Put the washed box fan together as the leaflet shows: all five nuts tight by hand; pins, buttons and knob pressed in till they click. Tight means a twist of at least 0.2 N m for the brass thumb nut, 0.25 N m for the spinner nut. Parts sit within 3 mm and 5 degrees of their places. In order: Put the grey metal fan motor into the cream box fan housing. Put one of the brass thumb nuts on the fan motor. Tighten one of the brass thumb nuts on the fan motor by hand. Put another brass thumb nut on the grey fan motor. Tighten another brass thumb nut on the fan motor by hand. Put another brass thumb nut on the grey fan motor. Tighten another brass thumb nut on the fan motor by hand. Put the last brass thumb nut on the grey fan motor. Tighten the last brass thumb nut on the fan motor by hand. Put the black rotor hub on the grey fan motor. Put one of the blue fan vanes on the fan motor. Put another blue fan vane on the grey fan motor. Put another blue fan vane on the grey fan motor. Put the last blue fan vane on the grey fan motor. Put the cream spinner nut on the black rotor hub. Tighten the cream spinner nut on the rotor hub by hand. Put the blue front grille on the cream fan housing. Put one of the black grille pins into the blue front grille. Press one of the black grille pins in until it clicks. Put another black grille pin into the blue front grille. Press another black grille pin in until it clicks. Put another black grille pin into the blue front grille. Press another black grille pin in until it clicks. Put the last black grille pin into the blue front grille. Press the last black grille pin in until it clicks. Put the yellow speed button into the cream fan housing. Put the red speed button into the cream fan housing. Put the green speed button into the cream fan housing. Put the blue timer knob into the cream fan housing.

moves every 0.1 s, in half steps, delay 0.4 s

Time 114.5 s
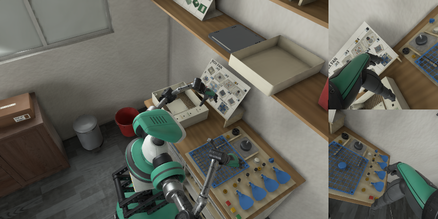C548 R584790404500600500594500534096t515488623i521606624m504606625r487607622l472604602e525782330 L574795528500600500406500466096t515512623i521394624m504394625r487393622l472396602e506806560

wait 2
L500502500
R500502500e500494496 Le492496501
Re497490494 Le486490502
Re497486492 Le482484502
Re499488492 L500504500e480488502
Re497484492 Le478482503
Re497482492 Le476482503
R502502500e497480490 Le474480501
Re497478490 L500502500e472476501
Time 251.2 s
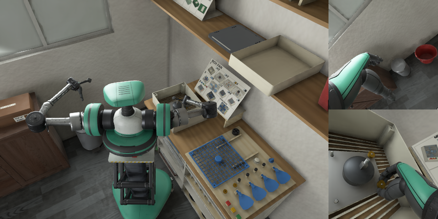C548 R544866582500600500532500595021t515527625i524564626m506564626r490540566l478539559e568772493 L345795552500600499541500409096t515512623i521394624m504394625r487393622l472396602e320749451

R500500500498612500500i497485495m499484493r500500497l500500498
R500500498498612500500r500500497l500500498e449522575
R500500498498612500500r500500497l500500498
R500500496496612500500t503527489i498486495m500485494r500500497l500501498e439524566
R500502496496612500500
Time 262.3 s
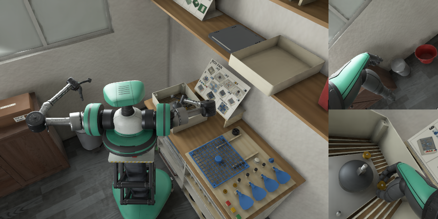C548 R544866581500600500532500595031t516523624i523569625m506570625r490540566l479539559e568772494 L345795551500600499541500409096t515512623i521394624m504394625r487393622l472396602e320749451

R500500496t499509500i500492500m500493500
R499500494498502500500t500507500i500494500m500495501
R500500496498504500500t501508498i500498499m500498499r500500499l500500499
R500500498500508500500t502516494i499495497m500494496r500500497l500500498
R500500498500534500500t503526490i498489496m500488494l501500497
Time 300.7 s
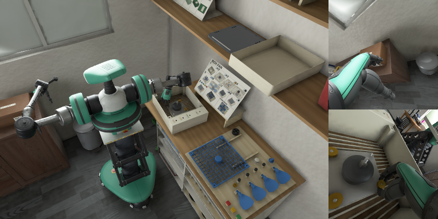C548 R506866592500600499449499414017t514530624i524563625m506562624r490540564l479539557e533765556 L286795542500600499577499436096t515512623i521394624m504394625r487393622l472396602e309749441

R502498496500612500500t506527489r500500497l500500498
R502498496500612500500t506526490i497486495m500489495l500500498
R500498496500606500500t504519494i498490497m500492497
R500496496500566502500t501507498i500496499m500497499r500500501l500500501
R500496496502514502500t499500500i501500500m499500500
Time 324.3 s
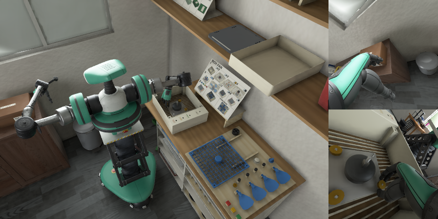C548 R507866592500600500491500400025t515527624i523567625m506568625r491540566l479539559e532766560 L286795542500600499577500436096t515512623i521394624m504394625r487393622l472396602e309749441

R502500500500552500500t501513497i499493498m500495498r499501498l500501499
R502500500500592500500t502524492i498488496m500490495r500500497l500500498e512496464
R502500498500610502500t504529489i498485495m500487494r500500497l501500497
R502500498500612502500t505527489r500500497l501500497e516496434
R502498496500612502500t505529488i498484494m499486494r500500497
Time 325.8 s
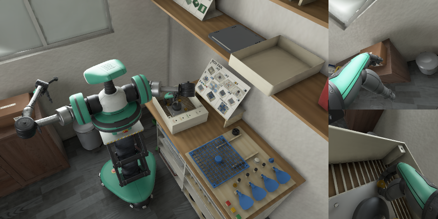C548 R507866592501600500412500548018t513530624i524564626m506563626r491540558l479540553e535759524 L287795542500600499577500436096t515512623i521394624m504394625r487393622l472396602e309749441

R500500502500388498500t500495500i500505500m500504500r500500501l500500501
R500500502500390498500t501495501m501505500r500500502l500499502
R498500502498390498500m501503501l501499503
R498500502498388498500t502499500i499500500r500500502
R498500502500388498500t501502500i499498500m500497500r499500505l500500504
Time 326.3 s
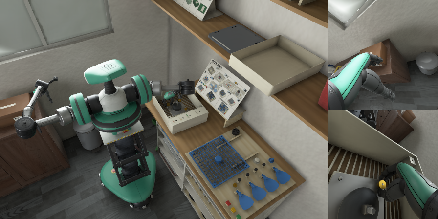C548 R507866591500600501404501474025t513527623i525567625m505567625r491540560l479540554e536764539 L287795542500600499577500436096t515512623i521394624m504394625r487393622l472396602e309749441

R498500502500388498500t501506499m500498499r499500504l500501503
R498500502500400498500t500502500i500498500m500497499
R496500500500440498500t500503500i500495500m500495500r500500501
hold
R500502500500500498500t500503500i500495500m500496500
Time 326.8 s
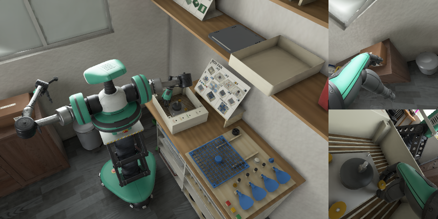C548 R507866592500600500483500401026t515527624i524568625m506568625r490540566l479539559e533766558 L287795542500600499577500436096t515512623i521394624m504394625r487393622l472396602e309749441

R500502500500514500500t500501500i500499500m500499500
R500500500500554500500t501512497i499494498m500494498r500500498l500500499e509502479
R502500500500592500500t503523492i498489496m500489495r500500497l500500497
R502500500500608502500t504526490i498487495m499488494r500500497
R502498498500610502500t504527489i498486495m499487494r500500497l501500497
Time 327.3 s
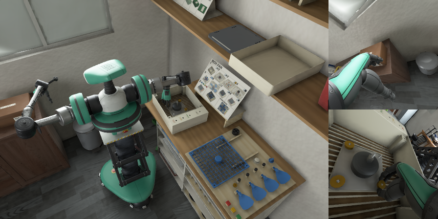C548 R506866592500600500491500400021t515528624i524564626m506564625r490540566l479539559e532766561 L287795542500600499577500436096t515512623i521394624m504394625r487393622l472396602e309749441

R502498496500612502500r500500497e515492422
R502498496500612502500i497486495r500500497l501501498
R500498496502612502500r500500497l500500498
R500498496502612502500
R498498496500612502500t505526490r500501497l500500498
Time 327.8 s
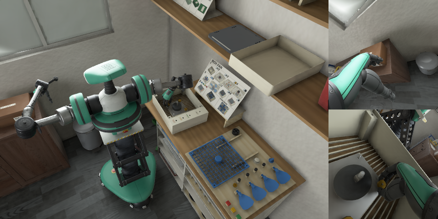C548 R507866592501600500411501454016t514531623i525563625m505563625r490540561l479540555e535765547 L287795542500600499577500436096t515512623i521394624m504394625r487393622l472396602e309749441

R498498496500602502500t504518494i498490497m500491496r500501499
R500496496500560500500t501506498i499497499m500497499r500500501l500500501
R500498498500518500500t500499500i500501500m500501500
R498498498i500501500m500501500
Rt500498500i500501500m500501500
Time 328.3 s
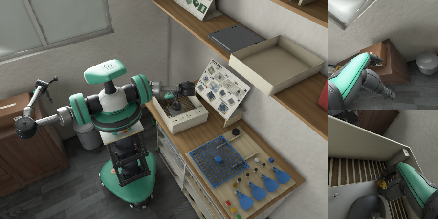C548 R507866592500600500411500546017t514531623i524563625m505563625r490540558l479540553e536760526 L287795542500600499577500436096t515512623i521394624m504394625r487393622l472396602e309749441

Rt501498500i500502500m500502500
Rt501496500i500504500m500504500
Rt500497500i500503500m500503499
R500500500t500498500
Rt500499500m501501500r500500502l500500502
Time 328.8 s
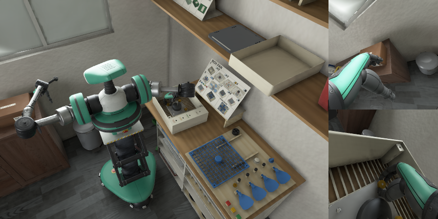C548 R507866591500600500412500548023t513528623i524566625m505566625r490540559l478540554e535759524 L287795542500600499577500436096t515512623i521394624m504394625r487393622l472396602e309749441

Rt501499501r500500504l501499503
R500500500500472500500t501499501i499501500r500500504
R500500500502428500500r500501503l501499502
R502500502502398500500r500500502l500500502
R502500504500388498500t500499500r500500502
R502500504500388498500
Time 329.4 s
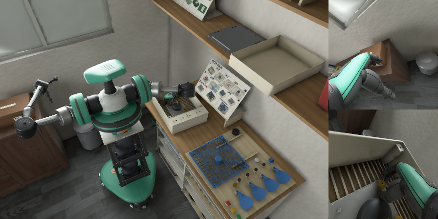C548 R507866591500600500411500546029t514525624i524569625m506570625r490540562l479539556e536760525 L287795542500600499577500436096t515512623i521394624m504394625r487393622l472396602e309749441

R502500502498388498500l500500501
R500498502498386498500
R498500502500386498500t500501500
R498500502500388498500t501503500i500499500
R498500502500388496500t501510498i500496499m500496499r500500499l500501499
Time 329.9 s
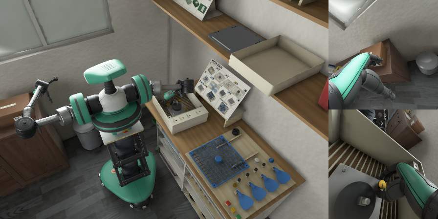C548 R507866592500600501416500446031t515524624i523570625m506570625r490540566l479539559e536765546 L287795542500600499577500436096t515512623i521394624m504394625r487393622l472396602e309749441

R498500502500416496500t500505500i500495500m501496500r500500501l501500500
R498502502500462498500t500500501r500500501
Rt499497501i500497501m500497501l500500501
R500502498500502500500i500495500m500496501
R502500498500532500500m500498501
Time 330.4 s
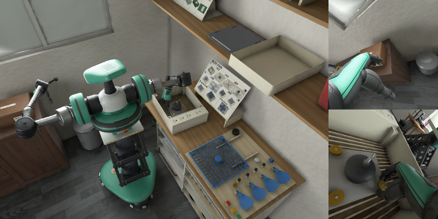C548 R507866592500600501496501400022t516529624i523566625m506567624r490540566l479539559e532766560 L286795542500600499577500436096t515512623i521394624m504394625r487393622l472396602e309749441

R502500500500574500500t501514496i499495498m500496498r500500498l500500499e511500473
R502500500500602502500t502526492i498490496m499491495r500500497l501500497
R500498500500610502500t503531488i498487495m499487493
R500498498500612502500t503528489i498486495m499486493r500500497l501500497e514492434
R498498498500612502500t503528488i498485494m499485493r500500497
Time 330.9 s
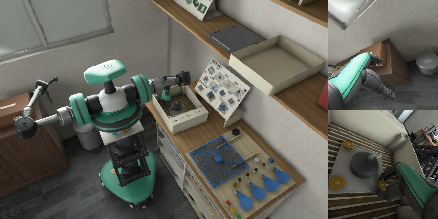C548 R507866592501600500483501401021t515526625i524562626m507564626r490540566l479539560e533766558 L286795542500600499577500436096t515512623i521394624m504394625r487393622l472396602e309749441

R498496498502610502500t502528489r500500497l500500498
R498496498502610502500t502527489i498486495r500500497l500500498
R498498498500610502500
R498498498500610502500t502524491i498488496m500487495r500500498l500500498
R500496500502580502500t501512497i499495499m500494498r500500499l500500499
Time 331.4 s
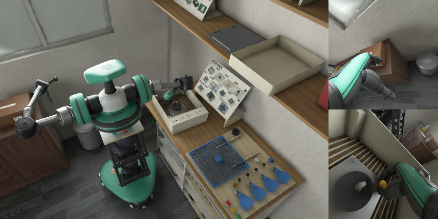C548 R507867592501600500407501464016t516531624i524561625m506564625r491540562l479539556e536764541 L287795542500600499577500436096t515512623i521394624m504394625r487393622l472396602e309749441

Rt501500500i499500500m500499500r500500501l500500501
R500498500502476500500t500499500i500501500m500500499
R502498502500426498500t500499499i500501499m500501499
R502500502500396498500t500499499i500502499m500502499
R502500502500388498500t500497500i500503500m500503500
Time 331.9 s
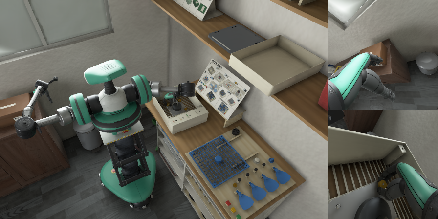C548 R506866591500600500412500548017t515531624i525562625m505565626r491540559l479539553e535759524 L286795542500600499577500436096t515512623i521394624m504394625r487393622l472396602e309749441

R502500502500386498500t499495500i499505500m500505500r500500502l500500502
R500500502498386498500r499501504l500500504
R500500502498386498500i500503500m501501500
R500500502500386498500t500500501i500502501m501501501r500500504l500500503
R500500502500386498500t500501500m501501500
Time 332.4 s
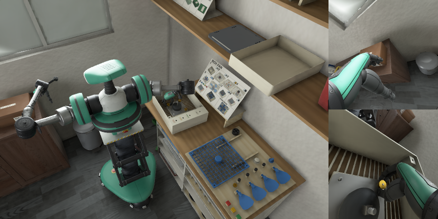C548 R507866591501600501403501475025t516527624i524565625m505568625r491540560l479539555e536764541 L287795542500600499577500436096t515512623i521394624m504394625r487393622l472396602e309749441

R498500500498388496500t501510498i499496499m500496499r500500501l501500500
R498500500498416496500t500503500i500497500m500497500l501500500
Rt500506500i500492500m500492500
Rt499497501m500492501
Rt500508498i499497499m500497499r500500499l500500499
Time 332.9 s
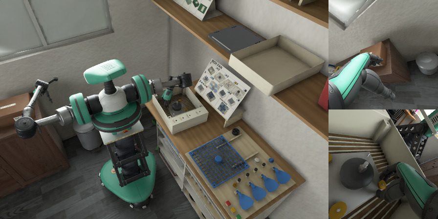C548 R507866592500600501483501402028t515526624i524569625m506571625r490540566l479539559e532766559 L287795542500600499577500436096t515512623i521394624m504394625r487393622l472396602e309749441

R500502500500522500500t502521493i498494497m499495496r500500497l500500497
R500502502500554500500t503525491i499493496m499494495e508502481
R502500498500574502500t502519493i499493497m500495497r500500497l501500497
R502498496500578502500t503520493i499490497m500493497r500500497
R501498494500580502500t503522492i498488497m500491497l501501498
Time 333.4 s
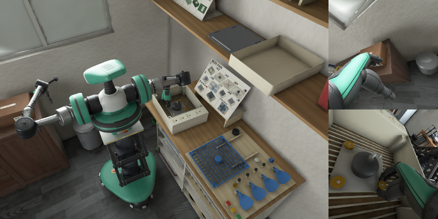C548 R507866592501600501493501400019t515530624i523564625m506564624r490540564l479539558e532766561 L287795542500600499577500436096t515512623i521394624m504394625r487393622l472396602e309749441

R500498496500580502500t503524490i498488496m500490496r500500497l500500498e512498450
R500498496500580502500t504527490i498485496m500488496l500500498
R500498496500580502500m500487496r500501497l500500498
R500498496500580502500l500501498
R500498496500580500500
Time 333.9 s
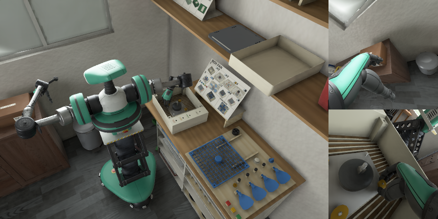C548 R507866592501600501430501429018t514531623i524564625m506565624r490540560l479540554e535765551 L287795542500600499577500436096t515512623i521394624m504394625r487393622l472396602e309749441

R500498496500580500500t505528489i497486495r499501499l500501499
R498498496500580502500
R498498496500580502500
R498500496500580502500t505526490m499488495r500501499l500501500
R498498496500558502500t502513496i499493498m500494498r500501500
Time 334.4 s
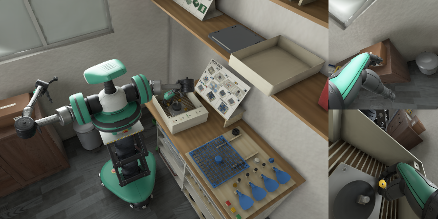C548 R507866592501600500401501487017t514532624i525564625m506564625r490541557l479541552e536763535 L287795542500600499577499436096t515512623i521394624m504394625r487393622l472396602e309749441

Rt500499500i501500500m501500500r500499500l500499500
Ri500501500m501501500r500499500l500499500
Rt500499500i500502500m500501500
Rt500499500i499502500m500502500
Rt501497500i500503500m500503500
